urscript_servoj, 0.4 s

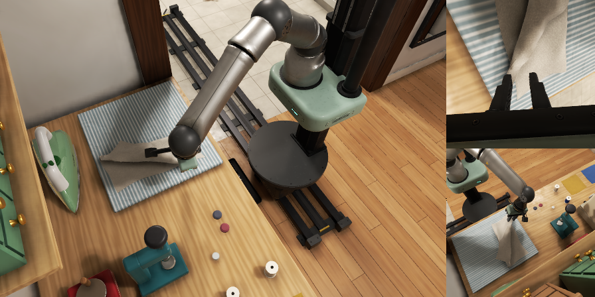R joints -25 45 -2 74 -20 76 41, 601 162 70, -7 -42 -91, -16 -89 42, 24. Torso joints 403. Camera 753 709 916, -26 -50 -82, -88 48 -1
servoj([-0.4400, 0.7903, -0.0397, 1.2869, -0.3457, 1.3259, 0.7146])
rq_move(200)
set_torso([0.403])

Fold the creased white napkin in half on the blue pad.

servoj([-0.3215, 0.7415, -0.0009, 1.2789, -0.2308, 1.2530, 0.6617])
rq_move(165)
